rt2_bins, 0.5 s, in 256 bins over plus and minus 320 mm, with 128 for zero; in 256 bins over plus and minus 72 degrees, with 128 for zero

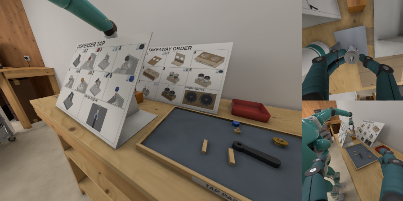R 334 -249 1169, 11 95 -29, 99 -13 -3, 126, tips 0 -75 146, 12 74 147, -12 74 147. L 428 661 971, 0 -3 -100, -100 -2 0, 29, tips 0 23 145, 12 -23 146, -12 -23 146. Base. Head 48 22. Camera 170 69 1061, 62 69 -37, 74 -67 0

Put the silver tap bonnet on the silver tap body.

0 128 128 128 128 128 128 0 128 128 128 128 128 128 128 128 128 128 128 127 128 127 113 227 128 126 127 128 130 127 128 130 127 128 128 128 128 128
